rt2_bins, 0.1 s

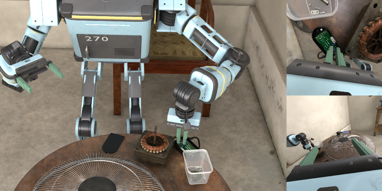R 508 -191 268, 75 66 -7, 66 -75 -4, 110. L 531 283 40, 0 -1 -100, -21 -98 0, 10. Camera 1764 114 1135, -81 2 -59, 0 100 3

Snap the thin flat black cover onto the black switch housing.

0 128 128 128 128 128 128 0 128 128 127 128 128 128 232
